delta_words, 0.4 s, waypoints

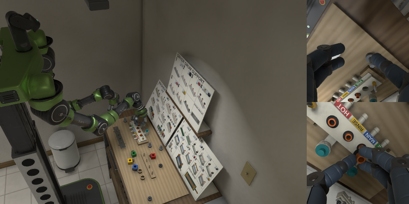R -58 1252 1233, -12 99 3, -95 -12 30, 2, tips 0 -10 145, 12 10 146, -12 8 146. L -244 1229 1334, 0 100 0, 54 0 84, 39, tips 0 29 146, 12 -27 146, -12 -27 146. Base. Camera 1353, 2 65 76, 100 -4 0

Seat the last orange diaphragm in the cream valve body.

R left 20 down 38 away 48 tipaway 0 close 2t500503499i500497499m500497499 L right 0 open 1t500500500i500500500m500500500 B500500500
